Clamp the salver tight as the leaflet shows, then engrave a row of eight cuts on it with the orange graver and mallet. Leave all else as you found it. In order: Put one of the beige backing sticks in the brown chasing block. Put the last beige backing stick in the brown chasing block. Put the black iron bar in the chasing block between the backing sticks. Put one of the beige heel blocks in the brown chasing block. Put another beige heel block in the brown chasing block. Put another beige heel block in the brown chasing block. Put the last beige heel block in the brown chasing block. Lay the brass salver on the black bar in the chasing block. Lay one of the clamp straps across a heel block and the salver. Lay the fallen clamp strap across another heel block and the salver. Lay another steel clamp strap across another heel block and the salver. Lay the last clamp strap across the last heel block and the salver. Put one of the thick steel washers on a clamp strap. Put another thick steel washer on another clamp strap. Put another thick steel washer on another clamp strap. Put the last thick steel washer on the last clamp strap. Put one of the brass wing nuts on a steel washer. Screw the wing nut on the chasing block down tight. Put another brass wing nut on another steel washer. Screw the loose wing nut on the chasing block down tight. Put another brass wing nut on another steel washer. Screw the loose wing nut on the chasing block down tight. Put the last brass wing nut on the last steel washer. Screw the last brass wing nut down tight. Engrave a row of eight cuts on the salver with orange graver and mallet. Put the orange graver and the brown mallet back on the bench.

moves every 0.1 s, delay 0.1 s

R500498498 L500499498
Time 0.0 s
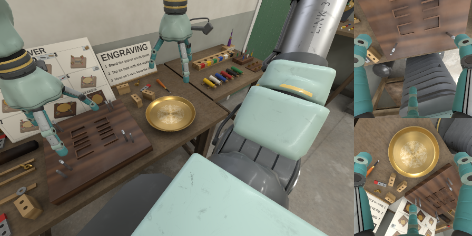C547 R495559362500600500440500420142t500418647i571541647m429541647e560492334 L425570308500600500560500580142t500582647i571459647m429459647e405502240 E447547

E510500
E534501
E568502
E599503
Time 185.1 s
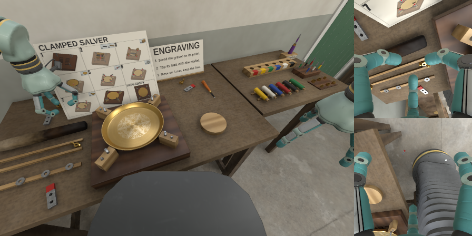C549 R587583302500600500463500407142t500418647i571540647m429541647e639541257 L386592343500600498591500542043t500530633i525485633m475486633e364535277 E500549

L421507519501511501500
L425516518501511501500
L433525516501510501500
L451530512501508501500
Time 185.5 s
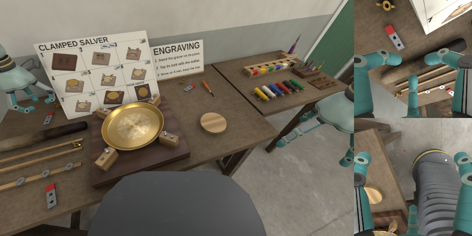C549 R587583302500600500463500407142t500418647i571540647m429541647e639541257 L361596349500600499595500531043t500530633i525485633m475486633e365537279 E500549

L469530507501505501500
L486520503
L495510501
hold
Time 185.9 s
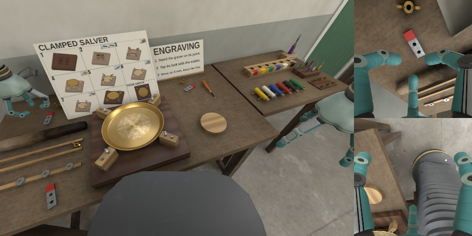C549 R587583302500600500463500407142t500418647i571540647m429541647e639541257 L353604351500600499596500527043t500530633i525485633m475486633e366541282 E500549

hold
hold
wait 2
L502498499
L503498499
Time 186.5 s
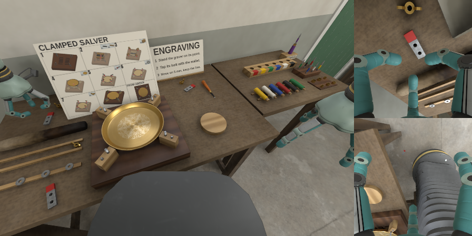C549 R587583302500600500463500407142t500418647i571540647m429541647e639541257 L353605351500600500596501527043t500530633i525485633m475486633e366541282 E500549

hold
hold
hold
L500508499
L500517499501501500500
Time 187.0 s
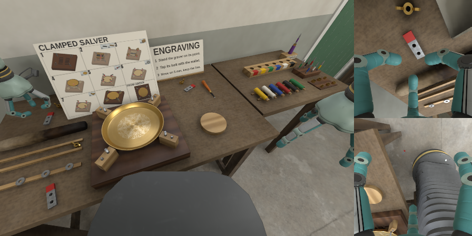C549 R587583302500600500463500407142t500418647i571540647m429541647e639541257 L354605351500600500596501527043t500530633i525485633m475486633e366541282 E500549

L500526498
L500529498501501499500
L500529498
L500527498
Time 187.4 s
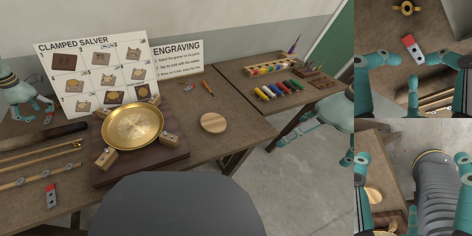C549 R587583302500600500463500407142t500418647i571540647m429541647e639541257 L354613351500600500597500526043t500530633i525485633m475486633e366546282 E500549

L501521499
L501515499
L501508499
hold
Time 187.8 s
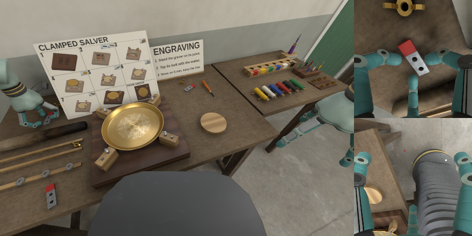C549 R587583302500600500463500407142t500418647i571540647m429541647e639541257 L354620351500600500597499526043t500530633i525485633m475486633e366549282 E500549

hold
hold
Lt500494500i497502500m504502500
Lt500493500i496503500
Li496503500m504502500
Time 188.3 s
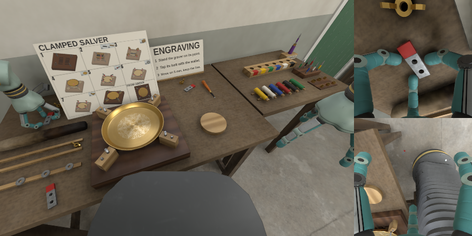C549 R587583302500600500463500407142t500418647i571540647m429541647e639541257 L354621351500600500597499526039t500527633i524486633m476487633e366549282 E500549

Lt500501500i496503500m504502500
Li496502500m504503500
Li500499500m504503500
Li501499500m504503500
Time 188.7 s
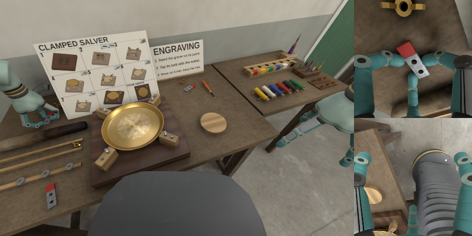C549 R587583302500600500463500407142t500418647i571540647m429541647e639541257 L354621351500600500597499526031t500526633i520489633m481489633e366549282 E500549

Lm505503500
Lt500497499i497502499m502501499
Lt500494497i492505496m505503496
Lt500491496i489507494m508505494
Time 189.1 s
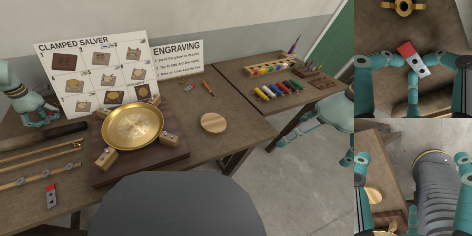C549 R587583302500600500463500407142t500418647i571540647m429541647e639541257 L354621351500600500597499526028t500526633i519488632m484491633e366549282 E500549

Lt500492496i491506494m508506493
Lt500490496i493506496m508507494
Li496505498m506508495
Lt500491496i499505500m504507496
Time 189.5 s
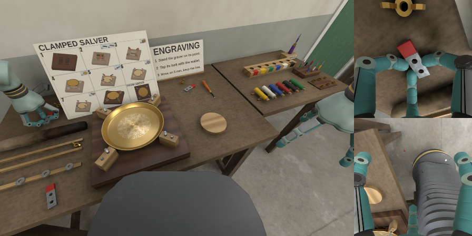C549 R587583302500600500463500407142t500418647i571540647m429541647e639541257 L354621351500600500597499526021t500524632i512490629m488490631e366549282 E500549

Lt500493497i502504501m503507497
L500499499
Lt500492496m502508497
hold
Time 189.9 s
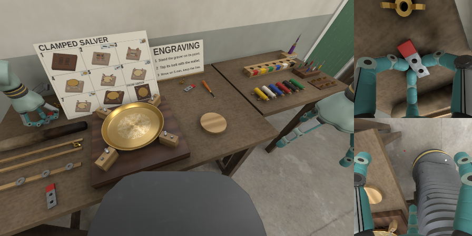C549 R587583302500600500463500407142t500418647i571540647m429541647e639541257 L354621351500600501597499526021t500524633i512490630m488490632e366549282 E500549

L500497499
L500493499m502509496
L500488499i501505500
L501481499t500491495i501505499
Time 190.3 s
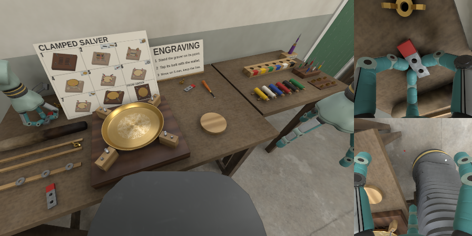C549 R587583302500600500463500407142t500418647i571540647m429541647e639541257 L354620351500600500597499525021t500524633i512490631m487490632e366548282 E500549

L501472499m503510495
L501462499
L500459499i500506498
L501461499t500490495i499506498m504511494
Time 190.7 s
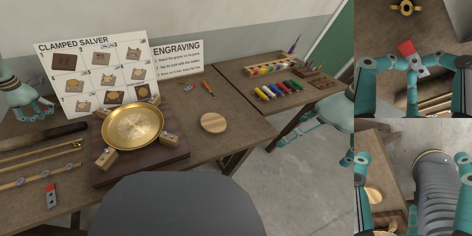C549 R587583302500600500463500407142t500418647i571540647m429541647e639541257 L354610351501600501597499525021t500524633i512490631m487490632e366544281 E500549

L501471499t500490494
L501483499i500506498
hold
hold
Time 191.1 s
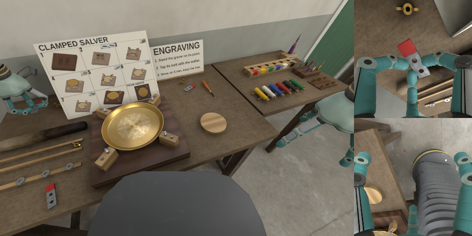C549 R587583302500600500463500407142t500418647i571540647m429541647e639541257 L354603351500600501597499525021t500524633i512490631m487491632e366540281 E500549

hold
L511489495500498501500
L524479491500495501500
L543471485500491501500
L558469480500488501500
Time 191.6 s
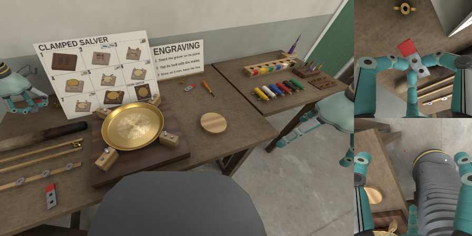C549 R587583302500600500463500407142t500418647i571540647m429541647e639541257 L358599350500600500596500528021t500524633i512490631m487491632e365538278 E500549

L570476477500486501500i501507498
L576485475500486501500
L579493474500486501500
L580496474500486501500
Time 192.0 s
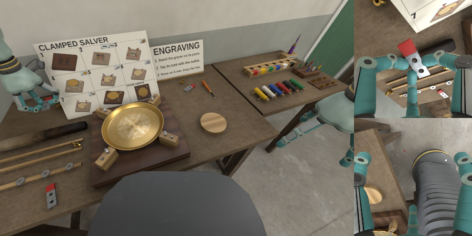C549 R587583302500600500463500407142t500418647i571540647m429541647e639541257 L380592343498600501590502543021t500524633i513491631m488491632e363536274 E500549

L581497473500485501500e510496516
L581497473500485501500e514494522
L581497473500486501500e520492529
L581497473499486501500i502507499
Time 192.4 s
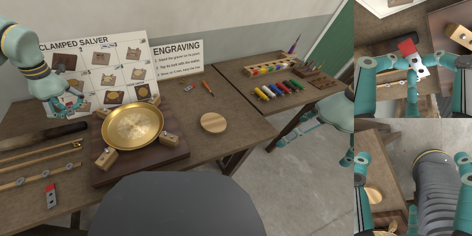C549 R587583302500600500463500407142t500418647i571540647m429541647e639541257 L407591335496600501582503557021t500524633i513491631m488491632e366534280 E500549

L581498473499486500500
L581498473499485500500
L580498473500485500500
L580498474500485501500
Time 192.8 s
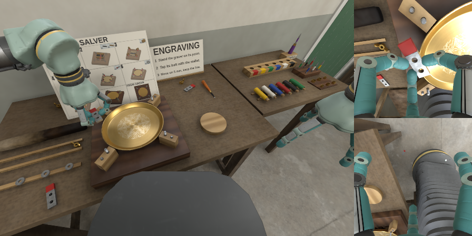C549 R587583302500600500463500407142t500418647i571540647m429541647e638541257 L434591326494600499572504570021t500525633i513491631m488491632e377532294 E500549

L580498473500486501500
L580497473499486501500
L579497473499486501500
L579497474499485500500
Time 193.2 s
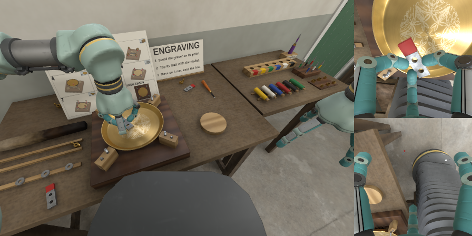C549 R587583302500600500463500407142t500418647i571540647m429541647e638541257 L460591318493600498560506580021t500525633i513491631m488491631e398532310 E500549

L576498475499486500500
L570498476499487500500
L555502481500490500500
L538505486500492500500
